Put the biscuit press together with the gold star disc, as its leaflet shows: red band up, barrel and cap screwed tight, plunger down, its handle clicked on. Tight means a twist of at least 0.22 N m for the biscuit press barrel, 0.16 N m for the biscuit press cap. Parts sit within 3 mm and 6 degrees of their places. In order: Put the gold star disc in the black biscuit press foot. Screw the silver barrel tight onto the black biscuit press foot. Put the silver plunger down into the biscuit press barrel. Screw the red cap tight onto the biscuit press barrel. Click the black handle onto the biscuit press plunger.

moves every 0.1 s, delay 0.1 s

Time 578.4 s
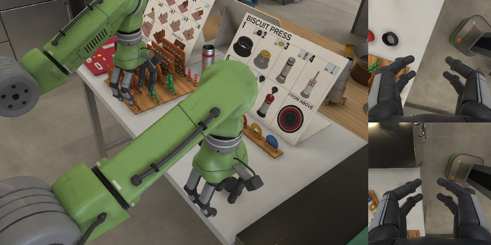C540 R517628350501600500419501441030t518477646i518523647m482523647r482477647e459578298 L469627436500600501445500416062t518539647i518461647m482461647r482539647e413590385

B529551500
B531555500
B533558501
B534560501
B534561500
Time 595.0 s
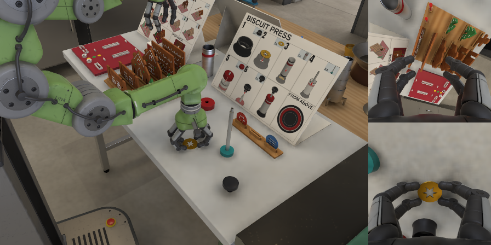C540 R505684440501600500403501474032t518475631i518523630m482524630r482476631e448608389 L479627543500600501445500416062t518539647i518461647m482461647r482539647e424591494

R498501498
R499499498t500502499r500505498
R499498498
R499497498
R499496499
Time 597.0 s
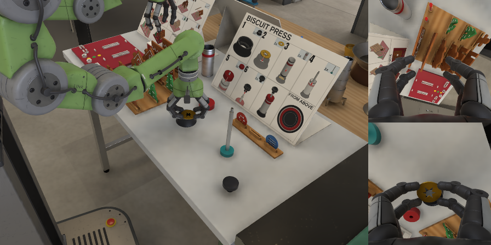C540 R502670462501600498400501504031t518475630i518522629m482522630r482476630e454603400 L479627543500600501445500416062t518539647i518461647m482461647r482539647e424591494

R497505520501508500500
R498503508501504500500
R499501501
hold
hold
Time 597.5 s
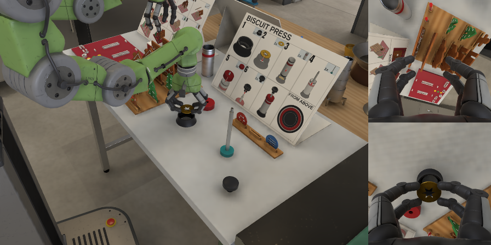C540 R501672470501600499401501514031t518475630i518522629m482522630r482476630e457603408 L479627543500600501445500416062t518539647i518461647m482461647r482539647e424591494

hold
hold
hold
R500499498
hold
hold
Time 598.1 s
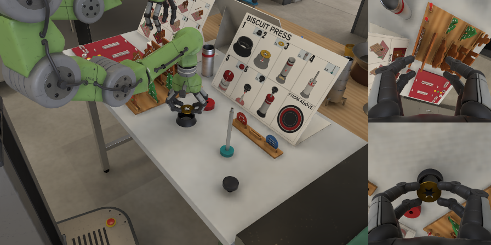C540 R502672470501600499401501514031t518475630i518522629m482522630r482476630e457603408 L479627543500600500445500416062t518539647i518461647m482461647r482539647e424591494

R500500499
hold
R499500499
R498504498
R497509498
R497511498
R498510499
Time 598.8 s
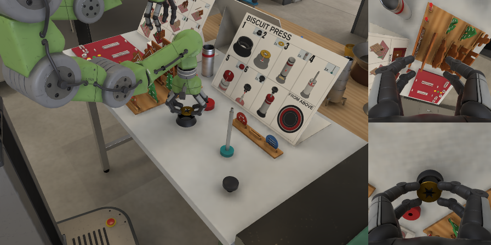C540 R501674470501600499401501514030t518475630i518522629m482522630r482476630e457603408 L479627543500600501445500416062t518539647i518461647m482461647r482539647e424591494

R499506499
hold
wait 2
Ri500498500m500498499r500502499
Rt500501500i500499500m500499500r500501500
Rt500499500i500501500m500501500r500499500
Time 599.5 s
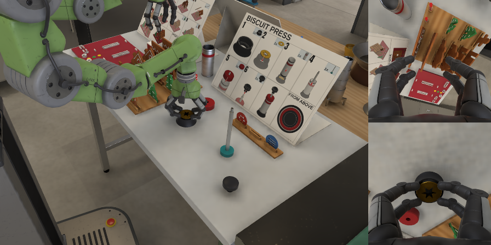C540 R501677470501600499401501514030t518475630i518522630m482522630r482476630e457604408 L479627543500600501445500416062t518539647i518461647m482461647r482539647e424591494

Rt500498500i500502500m500502500r500498500
Rt500497500i500503500m500503500r500497500
Rt500496500i500504500m500504500r500496500
Rt500493502i500509503m500509503r500491504
Rt500493503i500509503m500509503r500493503
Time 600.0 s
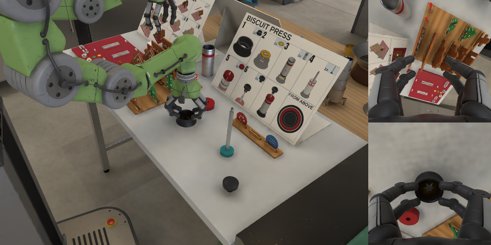C540 R501677470501600499401501514038t518472630i518525630m482526630r482473630e457604408 L479627543500600501445500416062t518539647i518461647m482461647r482539647e424591494

Ri500507503m500508503r500494503
Ri500505503
Ri500502501
hold
hold
R500492499 L506501499500501500500
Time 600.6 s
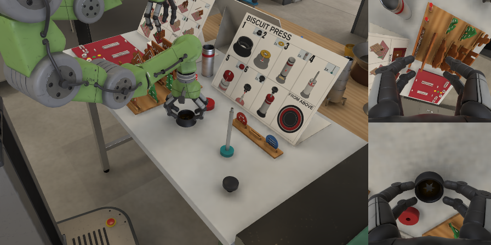C540 R501677470501600499401501514052t519466633i518534634m482534633r482466633e457604408 L479627543500600501445500416062t518539647i518461647m482461647r482539647e424591494

R499483497 L514503499500503500500
R496476488500501500500 L524506500500506500500
R493472476500503501500 L533509500501508500500
R490470462500505501500 L542512500501509499500
R490471452500506500500 L548515500501510499500
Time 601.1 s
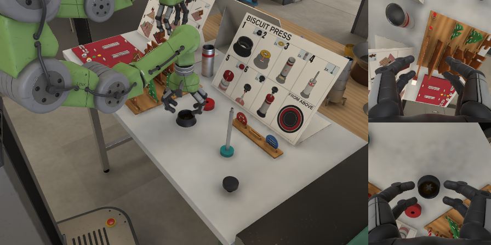C540 R499666463501600500402501517052t519466633i518534634m482534633r482466633e454603403 L491631544499600500438499422062t518539647i518461647m482461647r482539647e431591497

R494471448499506500500 L550516501501511499500
R501470448499506501500e492497486 L549515502501512499500e535480510
R509469449499506501500 L544514501501511498500
R516470451499506500500 L537512501501509498500
R524470454498507501500 L528509500501506498500
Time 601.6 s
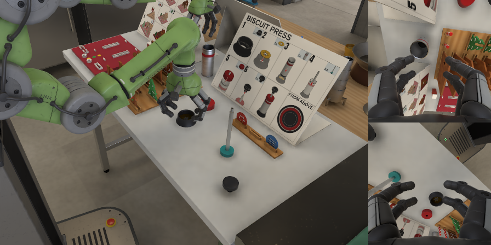C540 R501649436501600501404501528052t519466633i518534634m482534633r482466633e444603386 L517640545498600500423498436062t518539647i518461647m482461647r482539647e450583504

R531472458498507501500 L518505499501504498500
R533475466499506500500 L508502499
R531479475499504500500
R525485482499503500500 L499499499501500499500
R516490488499502500500
